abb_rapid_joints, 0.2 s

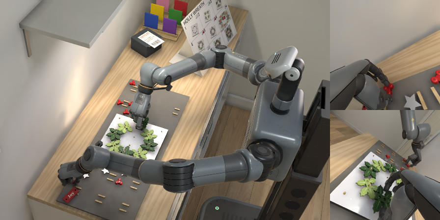R joints 54 50 -48 105 87 -67 -21, 558 -44 64, -2 -1 -100, 19 98 -2, 23, tips 16 19 108, 26 72 110, 6 45 63, -14 43 57. L joints 94 60 -119 83 68 -34 75, 732 295 26, 0 0 -100, -98 -20 0, 7, tips 16 -31 123, 25 -63 125, 6 -45 64, -13 -42 57. Torso joints 555. Base. Camera 242 1154 1486, 12 -67 -73, -96 -26 7
T_ROB_R: MoveAbsJ [54.0,49.7,-48.0,105.3,87.3,-67.2,-21.4], vmax, fine, tool0;
T_ROB_R: g_MoveTo 23.1;
T_ROB_R: Set_thumb [16.2,19.0,108.0];
T_ROB_R: Set_index [26.3,72.2,109.8];
T_ROB_R: Set_middle [5.6,45.0,63.3];
T_ROB_R: Set_ring [-13.5,42.7,56.5];
T_ROB_L: MoveAbsJ [94.2,59.5,-119.2,83.0,68.0,-33.7,75.2], vmax, fine, tool0;
T_ROB_L: g_MoveTo 6.8;
T_ROB_L: Set_thumb [15.8,-30.5,122.8];
T_ROB_L: Set_index [24.9,-62.6,124.6];
T_ROB_L: Set_middle [5.6,-45.0,63.8];
T_ROB_L: Set_ring [-13.5,-42.1,56.6];
Set_torso [554.8];
Set_base [0.0,0.0,0.0];

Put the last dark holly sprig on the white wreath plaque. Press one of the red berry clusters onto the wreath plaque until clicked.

T_ROB_R: MoveAbsJ [54.2,49.2,-49.8,105.4,83.3,-63.6,-16.6], vmax, fine, tool0;
T_ROB_R: g_MoveTo 7.9;
T_ROB_R: Set_thumb [17.9,27.7,105.9];
T_ROB_R: Set_index [25.3,63.5,106.9];
T_ROB_R: Set_middle [5.6,45.1,63.3];
T_ROB_R: Set_ring [-13.4,42.7,56.5];
T_ROB_L: MoveAbsJ [94.1,59.5,-119.2,83.0,68.0,-33.7,75.3], vmax, fine, tool0;
T_ROB_L: g_MoveTo 0.0;
T_ROB_L: Set_thumb [18.6,-42.4,119.8];
T_ROB_L: Set_index [23.9,-50.7,120.7];
T_ROB_L: Set_middle [5.6,-45.1,63.8];
T_ROB_L: Set_ring [-13.3,-41.4,57.0];
